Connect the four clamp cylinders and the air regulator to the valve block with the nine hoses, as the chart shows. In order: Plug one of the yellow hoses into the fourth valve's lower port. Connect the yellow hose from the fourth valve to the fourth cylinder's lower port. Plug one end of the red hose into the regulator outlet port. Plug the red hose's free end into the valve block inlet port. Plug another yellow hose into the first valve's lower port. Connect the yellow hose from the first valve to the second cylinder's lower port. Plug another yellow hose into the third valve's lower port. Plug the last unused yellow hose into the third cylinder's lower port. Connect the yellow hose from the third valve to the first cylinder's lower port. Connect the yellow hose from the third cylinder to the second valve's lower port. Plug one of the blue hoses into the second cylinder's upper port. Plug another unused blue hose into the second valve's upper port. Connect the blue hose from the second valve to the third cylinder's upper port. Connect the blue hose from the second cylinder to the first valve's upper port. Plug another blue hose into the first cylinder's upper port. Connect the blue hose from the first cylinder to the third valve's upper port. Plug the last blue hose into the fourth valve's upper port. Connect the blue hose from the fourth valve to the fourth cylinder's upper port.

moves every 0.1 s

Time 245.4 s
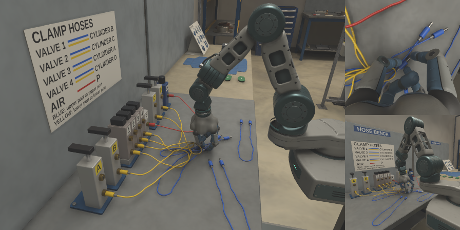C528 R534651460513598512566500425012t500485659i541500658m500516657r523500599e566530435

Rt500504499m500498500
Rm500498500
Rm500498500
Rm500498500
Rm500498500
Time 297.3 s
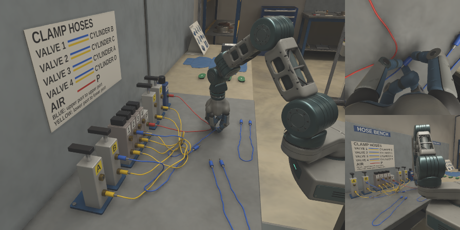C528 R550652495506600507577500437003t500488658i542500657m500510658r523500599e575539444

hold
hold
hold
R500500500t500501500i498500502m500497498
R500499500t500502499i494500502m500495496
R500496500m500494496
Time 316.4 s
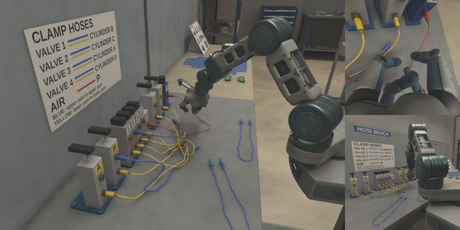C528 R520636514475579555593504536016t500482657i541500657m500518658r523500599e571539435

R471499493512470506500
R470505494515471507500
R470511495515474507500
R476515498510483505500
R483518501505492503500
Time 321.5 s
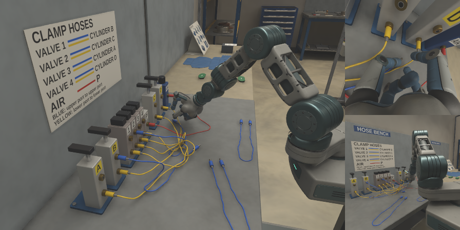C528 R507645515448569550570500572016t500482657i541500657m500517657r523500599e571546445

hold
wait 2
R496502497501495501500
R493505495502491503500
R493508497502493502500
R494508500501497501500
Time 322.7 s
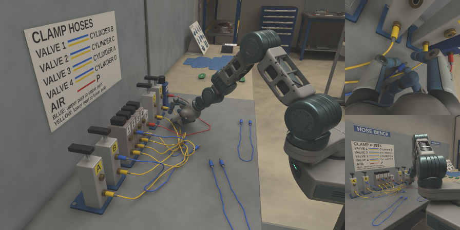C528 R504651515442567547563500578016t500482657i541500657m500518657r523500599e570550450

R503505503
R502504501
R501503500
hold
hold
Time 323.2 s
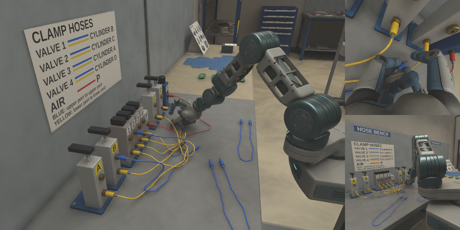C528 R505652516442567547563500578016t500482657i541500657m500517657r523500599e570551452

hold
Rt500503500m500498500
hold
Rt500503500m500498500
Rt500503500m500498500
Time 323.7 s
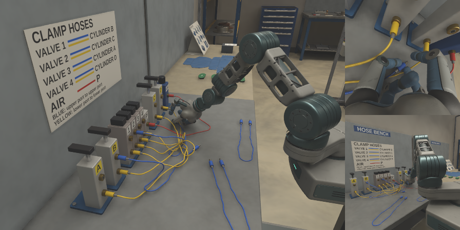C528 R505652516442567547563500578012t500485657i541500657m500516657r523500599e570551452

Rt500503500m500498500
Rt500503500
Rt500503500m500498500
Rt500503500
Rt500504500
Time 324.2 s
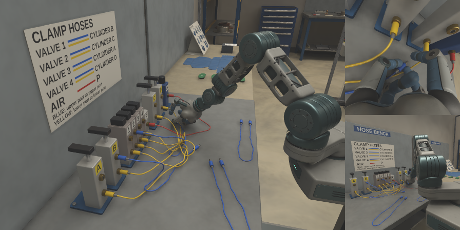C528 R505652516442567547563500578009t500487658i541500657m500516658r523500599e570551452

Rt500504499m500498500
Rt500504497
hold
hold
R503500500499502499500
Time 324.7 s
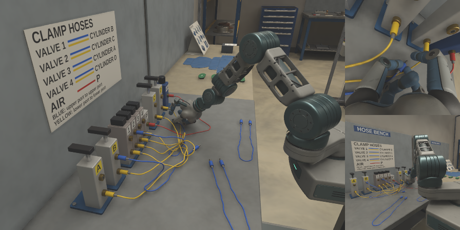C528 R505652516442567547563500578008t500490657i541500657m500517659r523500599e570551452

R507500499498506499500
R513500498496512497500
R519501497495518496500t500498501m500496498
R522501496494521495500t500496502m500496498
R524501495493522495500t500495503m500496499
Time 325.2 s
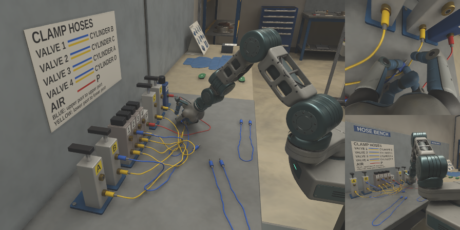C528 R512652515457572554579501562006t500488658i541500657m500513657r523500599e568548445

R525501494491522495500
R525499494490522495500t500501500m500498500
R525499494489521495500t500506497
R525499494488521494500t500509496
R521500495490517495500t500509496m500499500
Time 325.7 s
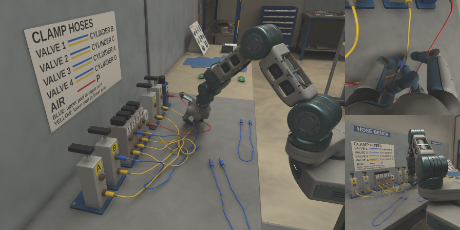C528 R526652511484585550596502527008t500484660i541500657m500512658r523500599e567544440

R515500497493512496500t500509496m500499499
R503500499494505497500t500509496
R492500501494500497500
R483500502492496497500t500507496m500495498
R478500502490494497500
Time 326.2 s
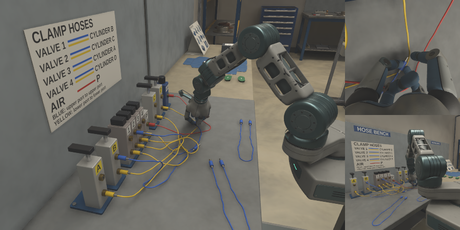C528 R526652510493591540598499519005t500491657i541500657m500515659r523500599e565545443

R476500503489493498500
R476501503489493498500
R481501502491494499500
R487501501494496500500
R493501500
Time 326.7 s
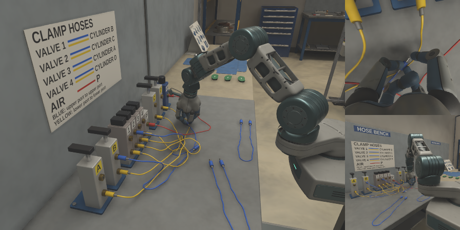C528 R517651511494597524596499528004t500492655i541500657m500516659r523500599e560548451

hold
R498501500
hold
hold
Rt500497500m500502500
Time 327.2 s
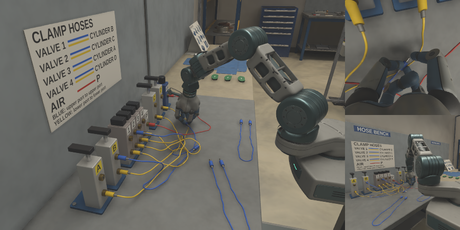C528 R516651511493597523596500529004t500492655i541500657m500516659r523500599e560548451

hold
Rt500497500m500502500
Rt500497500m500502500
Rt500497500m500502500
Rt500497500m500502500
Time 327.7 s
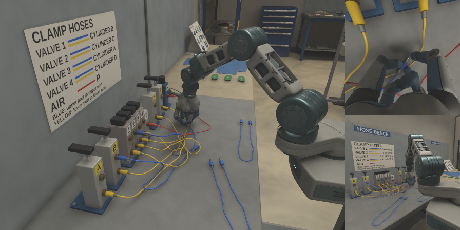C528 R516652511493597523596500529012t500487655i541500657m500518659r523500599e560548451

Rt500497501m500502500
Rt500497502m500501500
Rt500497501m500500499
Rt500498501
hold
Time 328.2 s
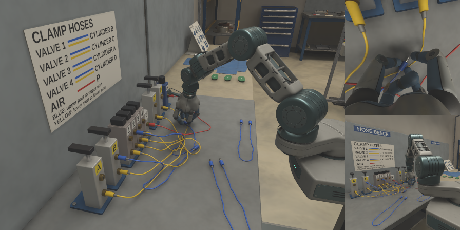C528 R516652511493597523596500529016t500483657i541500657m500518658r523500599e560548451

Rt500499501
hold
R500493500
R500481500499499499500
R502476497496495498500
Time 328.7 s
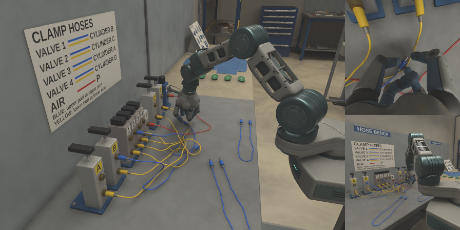C528 R516647511493597522595500531017t500482658i541500657m500518658r523500599e561547451

R505482494492489496500
R506490493490487496500
R505496494491489497500
R503499496494493498500
R502500498
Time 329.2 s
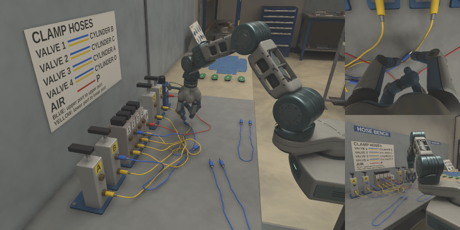C528 R518643508496600508588500547017t500482658i541500657m500518658r523500599e563544454

hold
hold
hold
R501506501e498507501
R501512501499499499500
R501517500
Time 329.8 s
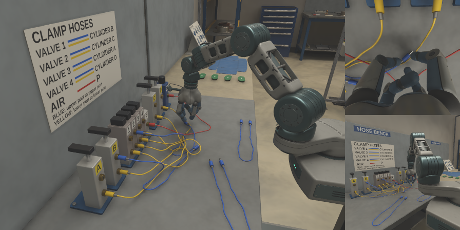C528 R518645508496600507588500547017t500482658i541500657m500518658r523500599e562546455

R501518501
R501514500
R501509500
R500506500
R500504500
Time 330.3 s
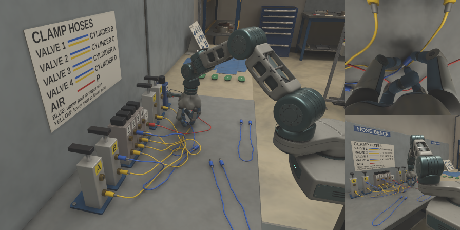C528 R519652508496600507588500547017t500482658i541500657m500518658r523500599e561549456

hold
hold
Ri501500501
Rt500506500m500494500
hold
Ri500500501m500494500
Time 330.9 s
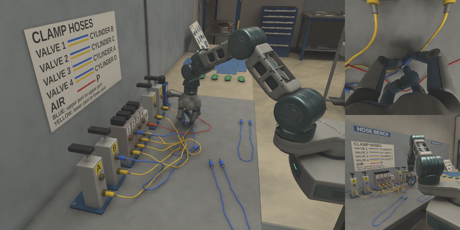C528 R519652508496600508588500547009t500487658i542500658m500515658r523500599e561549456

Ri499500500m500493498
Rt500502499i497500500m500491497
Rt500503498i495500499m500490496
Rt500504498i493500499m500490496
Rt500505497i492500497m500488494
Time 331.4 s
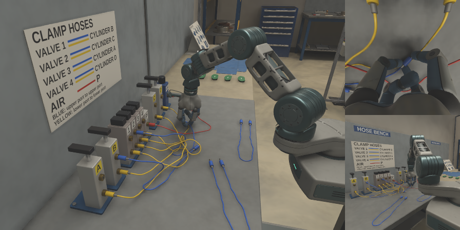C528 R519652508496600508588500547004t500487658i543500658m500510658r523500599e561549456

Rt500506497i491500497m500487493
Rt500508497
hold
hold
hold
Rt500501499i497500500m500496497
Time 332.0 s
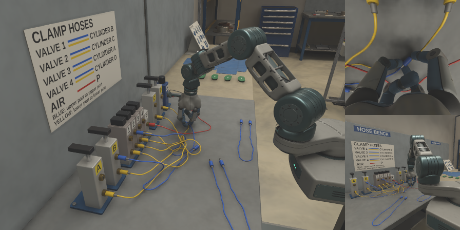C528 R519652508496600508588500547003t500488658i543500657m500510658r523500599e561549456

R500500500t500502498i496500500m500494496
R500497500t500503497i494500500m500492495
R500492500t500505497i492500500m500490494
R500480500t500507497i493500499m500488493
R500470500t500508497i497500498m500487493
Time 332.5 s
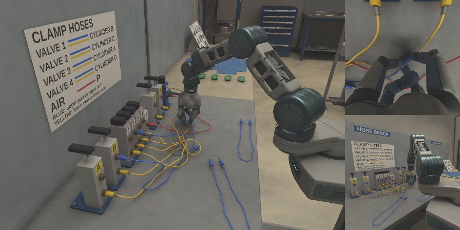C528 R519648508497600507588500547003t500487657i539500658m500509656r523500599e562547455

R500471500
R500478500
R500489500t500502499i507500501m500497499
R500496500t500503499i511500502m500495498
Rt500505499i509500502m500493498
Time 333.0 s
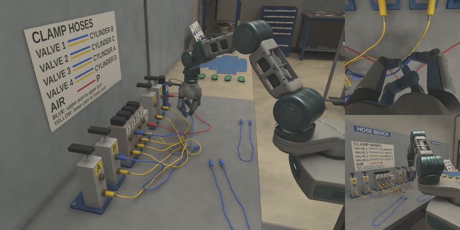C528 R519639508497600507588500547004t500487658i542500657m500510657r523500599e564544453

Rt500506498i501500500m500491496
Rt500508497i496500500m500489495
Rt500508496i493500502m500487493
Rt500509495i493500502
Rt500510494i492500501
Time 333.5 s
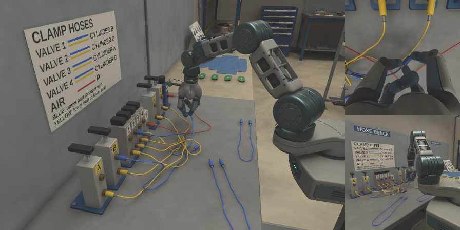C528 R519639508497600507588500547003t500488658i540500660m500510658r523500599e564544453

Rt500510493i490500499
Rt500510492i488500498
Rm500488493
hold
hold
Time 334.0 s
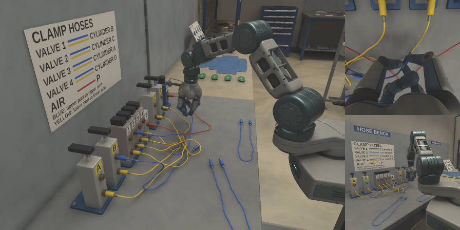C528 R519639508497600507588500547002t500489655i530500659m500510658r523500599e564544453

hold
hold
R500488500
R500476500501498502500
R497469497503490508500
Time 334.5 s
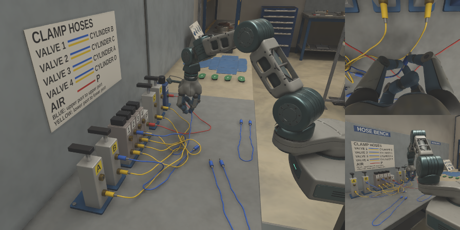C528 R519634508495600508588500548002t500489655i530500659m500511658r523500599e565542452

R495470494505482514500
R493478493508477518500
R493488492511475520500
R492495491514475521500
R491497491516476521500
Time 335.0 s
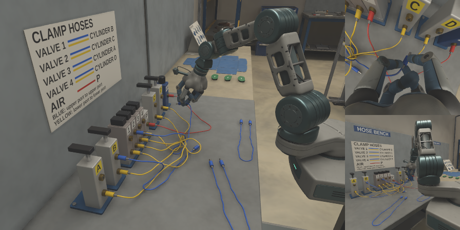C528 R514624504461591516559512579002t500489655i530500659m500511658r523500599e578533443

R489499492518477520500
R486502495518479518500
R480508499514485513500
R475512503508491508500e491515514
R477512504504496504500
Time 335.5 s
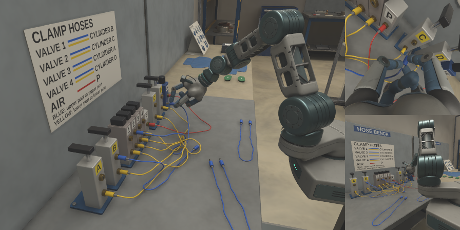C528 R504626503433572520529501596002t500489655i529500659m500511658r523500599e581536445

R484508503
R492504502
hold
hold
hold
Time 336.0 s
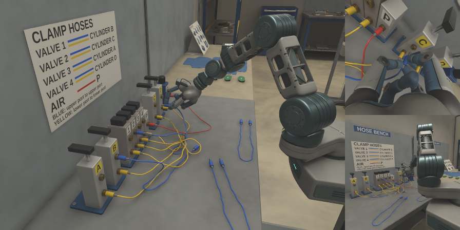C528 R500628504432571521529500596002t500489655i529500659m500511658r523500599e578538447

R495500501498503496500
R490500502496507492500
R490499501497507492500
R494499500498505494500
R498498501
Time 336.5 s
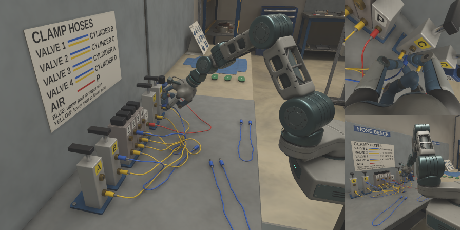C528 R497628504442578523537501593002t500489655i529500659m500511658r523500599e574538445

R499499501500501499500
hold
hold
hold
R499500500
R497501500
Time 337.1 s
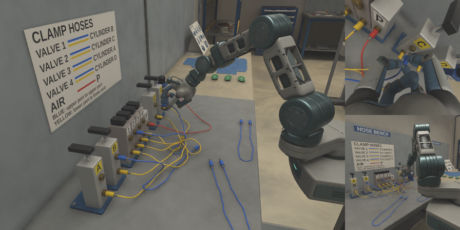C528 R496628504442578523537500593002t500489655i529500659m500511658r523500599e574538444

R496501501
R496500501
R497500501
R497500501
R497500502
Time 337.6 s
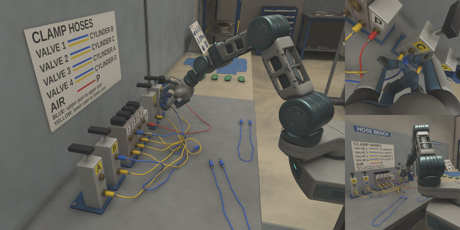C528 R494628505442578523537500593002t500489655i529500659m500511658r523500599e573539445

R497500501
hold
hold
hold
R499500501
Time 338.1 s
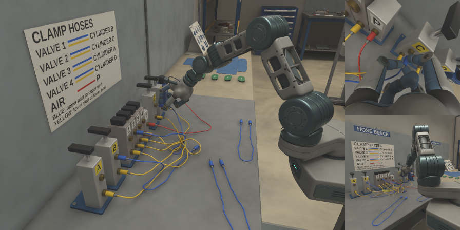C528 R494628505442578523538500593002t500489655i529500659m500511658r523500599e572539445

R497500501
R496500501
R496499501
R496499501
R495500501
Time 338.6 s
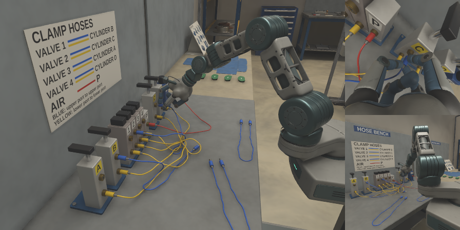C528 R493628505442578523538500593002t500490655i529500658m500511658r523500599e572539446

hold
hold
hold
R496499500
R494498500
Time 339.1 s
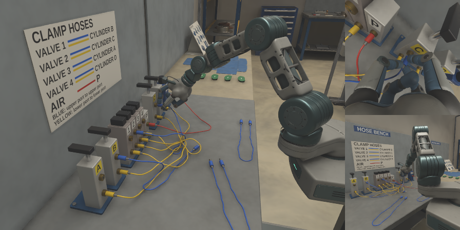C528 R492628505442578523538500593002t500490655i529500658m500511658r523500599e571539446

R493498501
R491499501
R490499502
R489499502t500498504m500496498
R489499502t500499504m500493496
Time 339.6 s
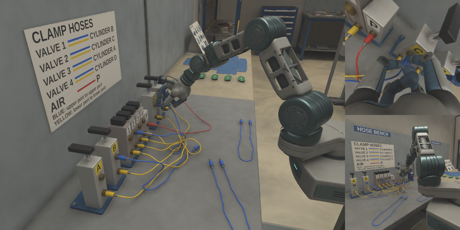C528 R491628506443579523538500593002t500490655i528500658m500512658r523500599e570540446

R489499502501499501500t500501504m500490494
R491499502t500498504i497500500m500487493
R490499503t500497503i497500499m500486492
R490499503t500495501i495500498
Rt500499497i497500499m500486492
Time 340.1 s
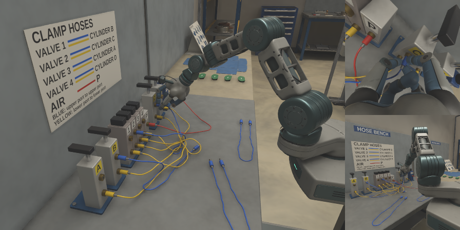C528 R490628507443579523538500593007t500485661i526500657m500510657r523500599e570540447

hold
Rt500507495m500496499
Rt500512494m500494499
R494499498t500515493m500493499
R498499497t500518492
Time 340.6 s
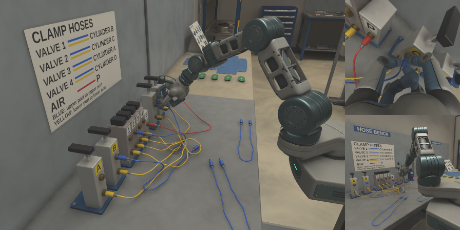C528 R490627507443579523538500593008t500486658i524500657m500513660r523500599e570540447

R503499497t500519491m500487494
R506499498t500518491m500485492
R507500499
Rt500494501i498500499
Rt500486504i496500499
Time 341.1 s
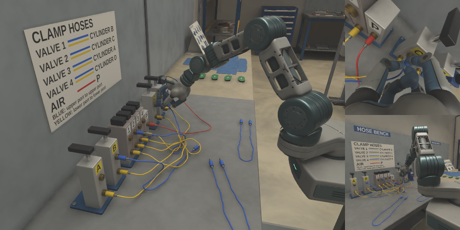C528 R491627505442578523537500593003t500493656i525500657m500515660r523500599e571539446

Rt500484505m501486493
Rt500488504i496500499m501490495
Rt500495499i501500500m500506500
Rt500502497i501500500
Rt500505497m500506500
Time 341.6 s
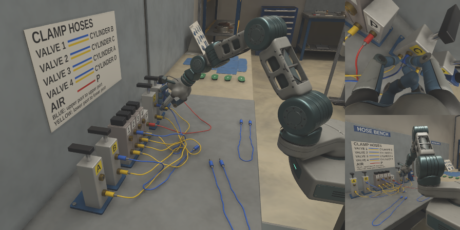C528 R492627506442578523537500593016t500478659i524500657m500513658r523500599e571539446

R500500499t500504499m500507501
Rm500503501
Rt500501500m500500501
hold
Rm500499500
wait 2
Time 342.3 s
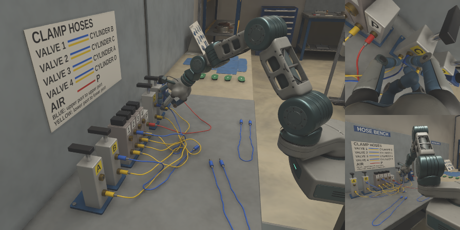C528 R491627505442578523537500593015t500482658i524500657m500516659r523500599e571539446

R508489498501499499500
R515479495502496498500
R520476490509486493500
R520482487516475488500m500501499
R516488486519469485500
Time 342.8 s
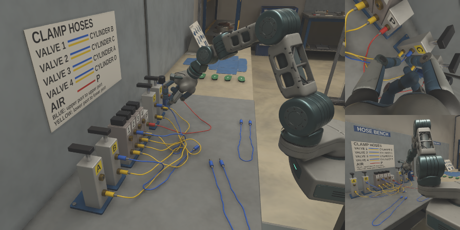C528 R500618501446581522512481598015t500482658i524500657m500516658r523500599e577534440

R513493487519467484500m500502499
R511496488519466484500
R510498488518466485500
R509498487517466485500
R508499488516465485500
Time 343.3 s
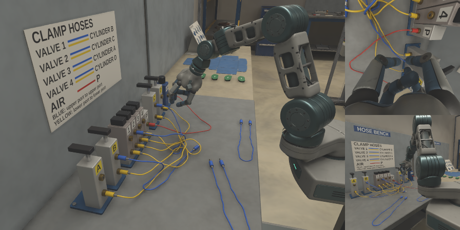C528 R506617494456588520447457573017t500482658i524500657m500518657r523500599e579531434

R508499488515465485500e501501490
R509500489514465486500
R509500487514464486500
R508500489513463486500
R508500488512463486500
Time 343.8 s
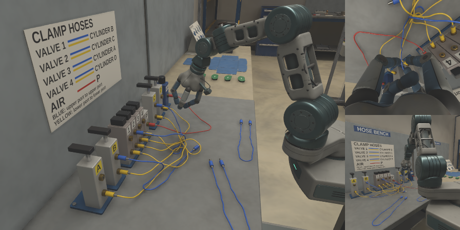C528 R511617488467593517407465512017t500482658i524500657m500518657r523500599e580531429

R509500488511463487500
R508501488510462487500
R508501489509462487500
R508501489509462487500
R509501488508462487500
